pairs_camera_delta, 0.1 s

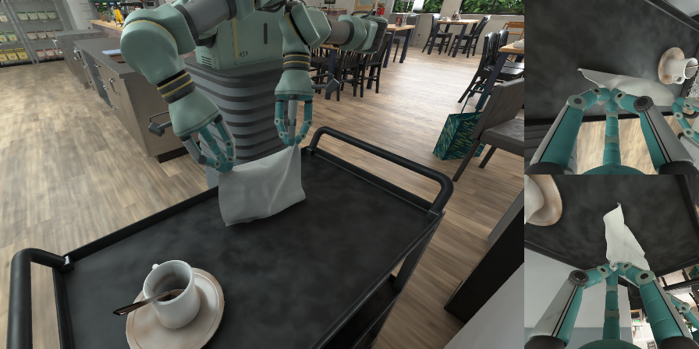R -77 -22 507, 42 78 47, 58 -63 52, 0, tips 0 -6 147, 7 6 148, -5 4 148. L 69 -83 589, -5 98 20, -15 19 -97, 0, tips 0 6 148, 9 -6 148, -6 -2 148. Camera 1279, -2 -82 -57

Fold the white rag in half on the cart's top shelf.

R: position x=+13 y=+36 z=+4 rotation rx=-0.2 ry=+0.1 rz=+0.1 grip=+40 thumb thumb_x=+0 thumb_y=+28 thumb_z=-19 index index_x=-34 index_y=-21 index_z=-30 middle middle_x=+33 middle_y=-19 middle_z=-31 | L: position x=+13 y=+35 z=+5 rotation rx=-0.1 ry=+0.0 rz=-0.1 grip=+39 thumb thumb_x=+0 thumb_y=-28 thumb_z=-20 index index_x=-33 index_y=+20 index_z=-29 middle middle_x=+33 middle_y=+18 middle_z=-30
